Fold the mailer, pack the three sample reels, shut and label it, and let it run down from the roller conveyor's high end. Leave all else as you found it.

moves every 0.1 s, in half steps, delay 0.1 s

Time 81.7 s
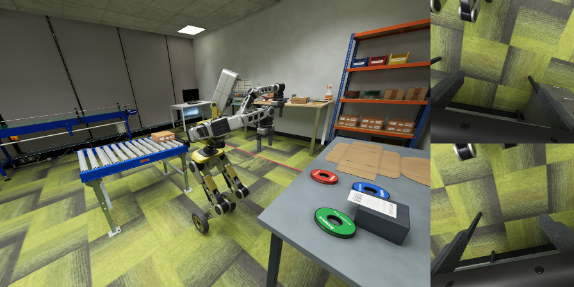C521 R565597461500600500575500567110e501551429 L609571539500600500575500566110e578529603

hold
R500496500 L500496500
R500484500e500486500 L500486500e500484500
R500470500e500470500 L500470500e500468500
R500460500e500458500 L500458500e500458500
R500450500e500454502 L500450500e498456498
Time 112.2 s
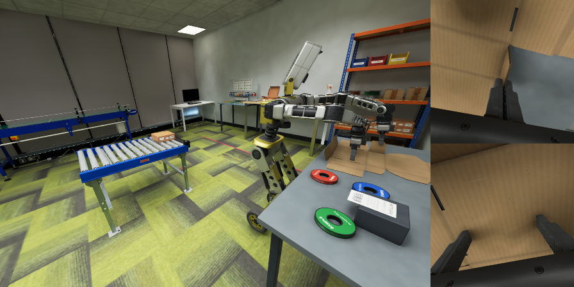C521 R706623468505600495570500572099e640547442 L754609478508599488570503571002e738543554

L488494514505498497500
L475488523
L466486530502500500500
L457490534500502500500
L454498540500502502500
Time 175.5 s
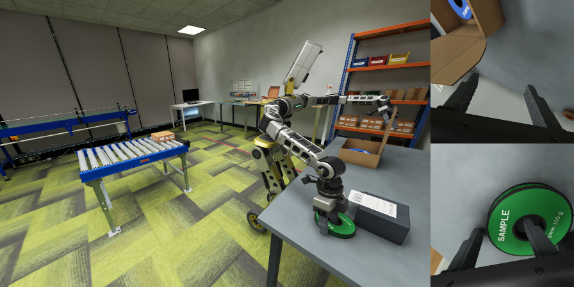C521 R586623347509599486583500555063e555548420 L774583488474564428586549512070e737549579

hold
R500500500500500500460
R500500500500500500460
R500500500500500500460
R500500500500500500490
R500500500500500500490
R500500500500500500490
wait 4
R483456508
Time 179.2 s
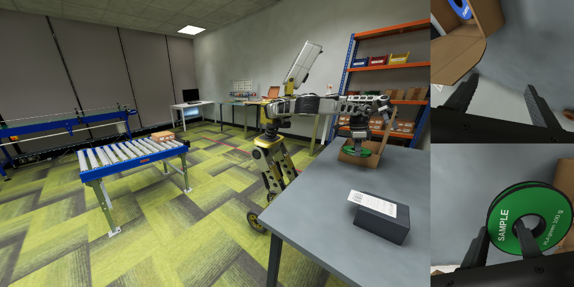C521 R674596430513599490558501581039e600530419 L774583488474564428586549512070e737549579

R583500574500496498500
R583498572500494498500
R583498572500494498500
R581502572500494498500e584508550
R575516567e577512553
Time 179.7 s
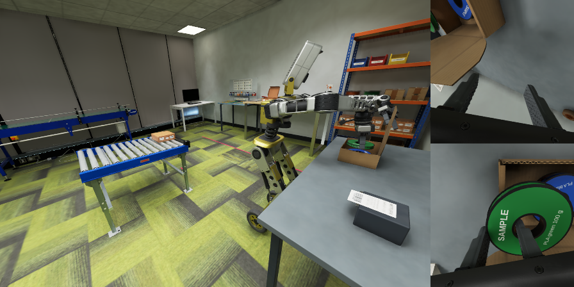C521 R697596450514598490555500584039e625531430 L774583488474564428586549512070e737549579

R567536556500496500500e568522552
R542560530
R515572506
R503562496
R500542498
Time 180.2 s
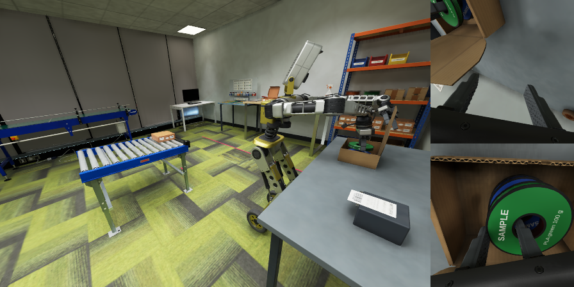C521 R708610460514599490553501585039e636540438 L774583488474564428586549512070e737549579

R500522500
hold
R498500498
hold
hold
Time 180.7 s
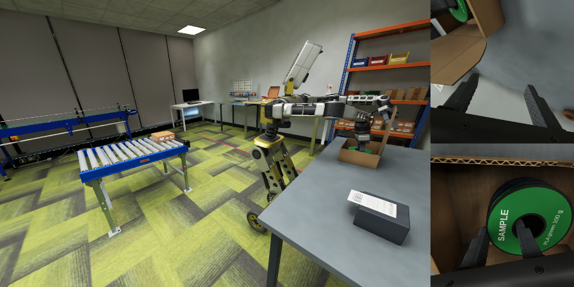C521 R708614460514599491553500585039e636542438 L774583488474564428586549512070e737549579

hold
R500500500500500500516
R500494500
R498468502
R494440503500500498500e491462495
R484418502501500494500e474446484
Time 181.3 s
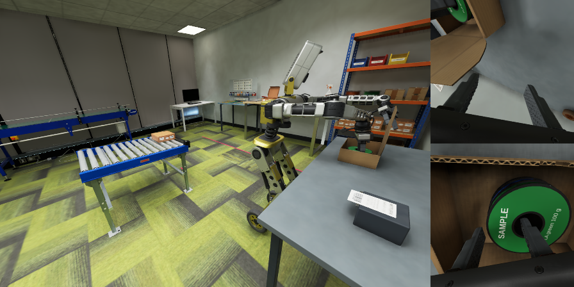C521 R708609460515598491553500585055e635538437 L774583488474564428586549512070e737549579

R471412494501500490500
R452434471503502480500
R436462451506504471500
R430478440507504465500
R432480436507502463500e359508442
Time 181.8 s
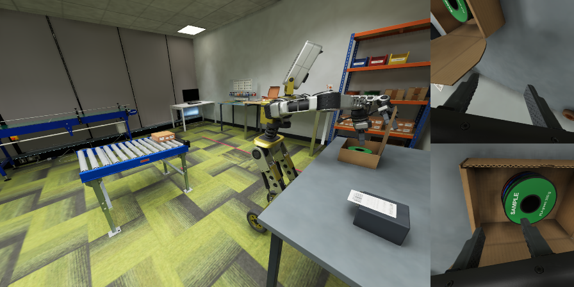C521 R696592453533594493553487584055e610530422 L774583488473564428586549512070e737550579

R443480431507492467500
R454478425508484469500
R467478421508478473500
R477478418508474475500
R494480412509476477500
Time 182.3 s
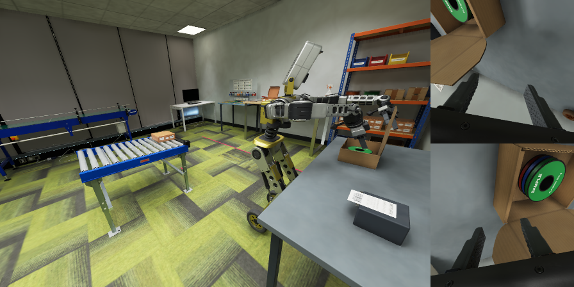C521 R683586433559580506535467588055e578538415 L774583488474564428586549512070e737550579

R509484404512482475500
R528490403513488476500
R539496410513494480500e533534496
R529500448510498489500e531518498
R512500484503500496500e512506500
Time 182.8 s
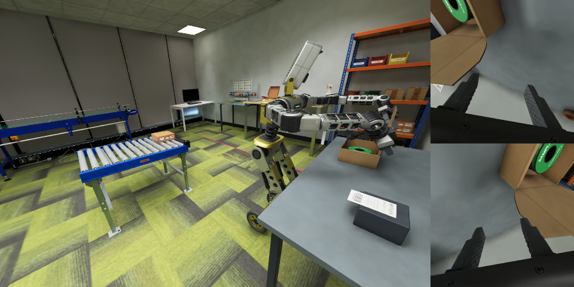C521 R689583408573565523516451586055e579548415 L774583488474564428586549512070e737549579

hold
hold
hold
hold
R516500516500496500515 L484500482500504500500
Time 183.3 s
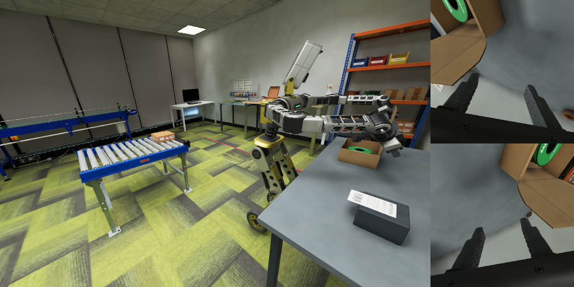C521 R689583408573564523516451586055e579548415 L774583488474564428586549512070e737549579

R530500534500490500500 L468500467500510500500
R522502545500484500500 L457500478500516500500
R505500551498480500500 L450500497500522498500
R511498552494472497500 L449498491497528495500
R528496546489468494500 L454498471493532491500
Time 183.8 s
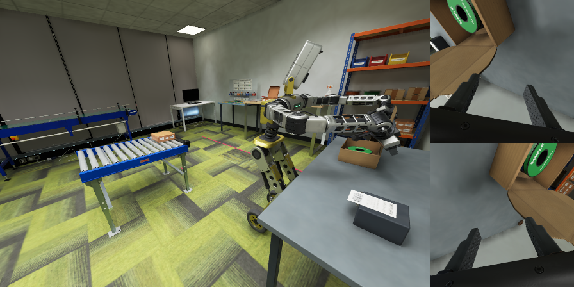C521 R693582418569564533501453588069e584549415 L764582485463564433588547497069e737550577

R532500533485468492500e536500503 L466502469492532487500
R523498525483470492500 L473498478490530484500
R519492523481472489500 L474492484488528482500
R519492525481472489500 L474492482488528482500
R521492525484472488500 L474492480488530484500
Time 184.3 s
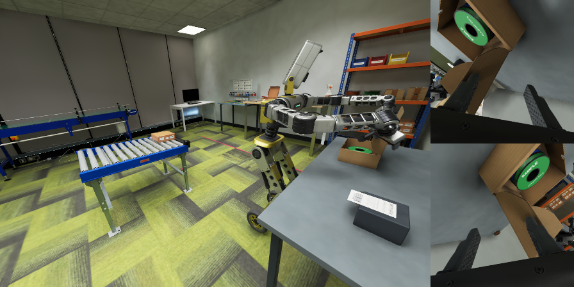C521 R699581425564564542472468591070e593550416 L756581479454564439589532468070e738550571

R523494525484472488500 L475492478486530484500
R525494526484472488500 L473492478486528484500
R524494528484472488500 L471494476486528484500
R524494528484472488500 L469494476486528486500e501494478
R526492528484472488500e537496509 L469492476486528486500
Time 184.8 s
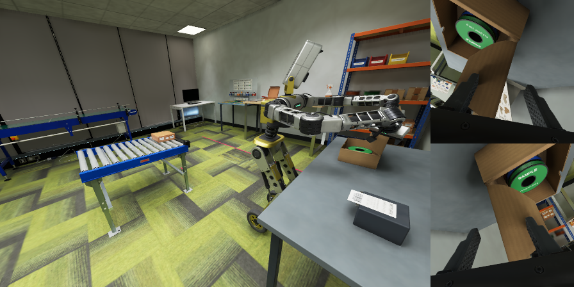C521 R705580432559564549445487583070e602551418 L748580473448564444580514441070e738550564

R528492530484474486500 L469492476484526484500
R528492528486476486500 L471492474484524486500
R518496517491484491500 L482496483491516491500
hold
hold
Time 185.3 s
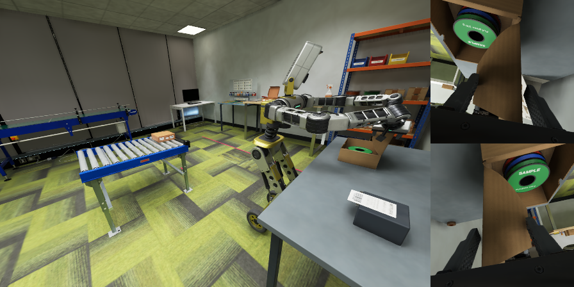C521 R710578438555564553431500572070e609551420 L743578468445565448568499427070e738550560

hold
hold
R505500497500502500460 L503502496500498502460
R507500495500502500460 L505502493500500502460
R505500497500500500460 L505500495500500500460
R502500498500500500470 L501500496500500500490
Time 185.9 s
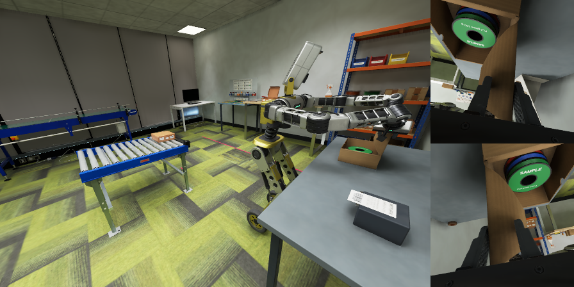C521 R711578437556564553431500572029e609551420 L744578467444564447568500427022e738551558

L500500500500500500490
R500500502500500500497 L500500500500500500485
hold
hold
R502500498500502500508
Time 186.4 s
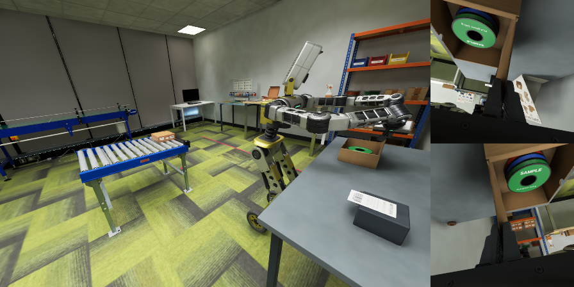C521 R711578437555564553431500572005e610551420 L744578468444564448568500427006e738551558

L498500498500498500497
hold
R500500500500500500500
L500500498500498500508
hold
R496496497500502500529 L500500498500498500490
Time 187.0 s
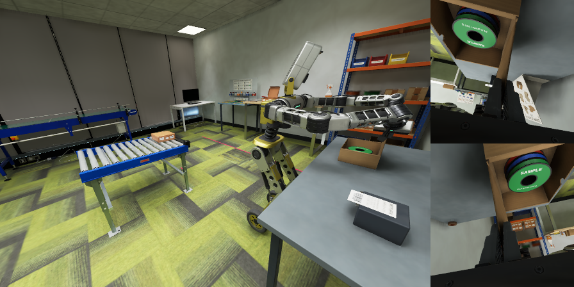C521 R711578437555564553431500572006e610551420 L744578467444564448568500427006e738551558

R477472479
R455446461502504502500
R454440467505514507500
R465448487506524513500e455460490 L498500502498498498500
R477458503506530515500 L493502509489498488500
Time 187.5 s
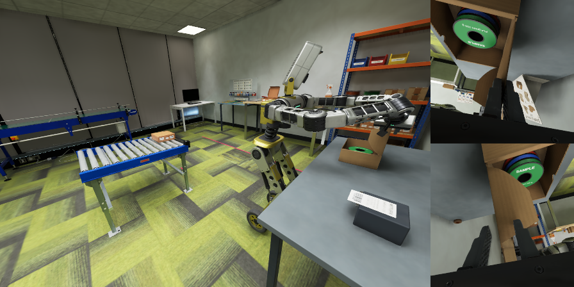C521 R703567431557565550437496578035e601544417 L744578467444564448568500427005e738551559

R484466512508532515500 L483504518479498479500e501506569
R490470517508532515500 L481506522475498476500e497502580
R490472517508532515500 L481508524473498476500
R490476517508532515500 L481512522473500476500
R491474519508530515500 L481514522473500476500
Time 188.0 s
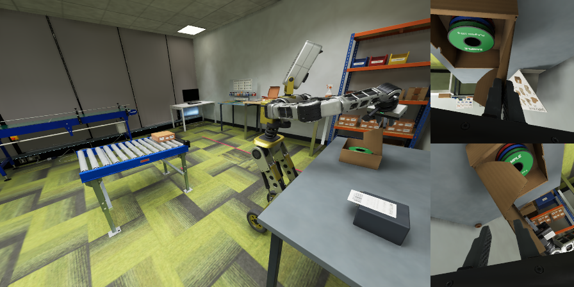C521 R699558434561571536465483592035e595534417 L739579472457562434566472430005e737553578

R494480525510530516500 L483516522473500476500
R498486532510532514500 L483518520473498476500
R503492539511532512500 L485522520473498476500
R508498546512532512500 L485524520473500476500
R511504550512532512500 L487524518475500476500
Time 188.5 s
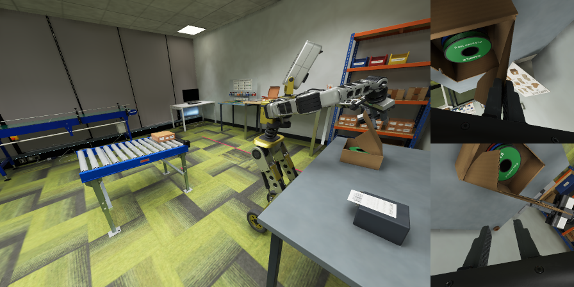C521 R698554443561576525496472596035e595526419 L733583478470552420556441441005e732555594

R515506555513532510500 L488526516475500476500
R514506557513532510500 L490528517475500476500
R512506556515532510500 L492528515477498477500
R513506554515532510500e531462524 L497518510486498486500
R514508557513532510500
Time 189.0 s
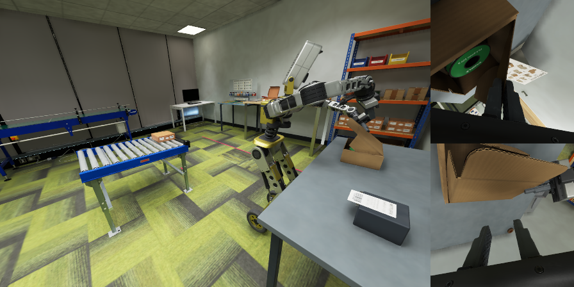C521 R701556458559579516528461588035e603517424 L729589482480537409540419458005e728555602

R516510561513532510500 L504504501500500500500
R517516567513532510500
R526526574513530508500
R533538579511528506500e564478551
R537542582510526503500e567480558
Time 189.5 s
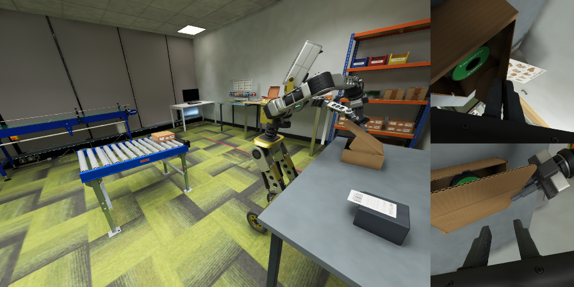C521 R707561476556583509555455571035e617509435 L729589482481537409539418458005e728555602

R534540577510522501500e563488555
R520524547506514501500e538496534
R506508515e512500512
hold
R500500500
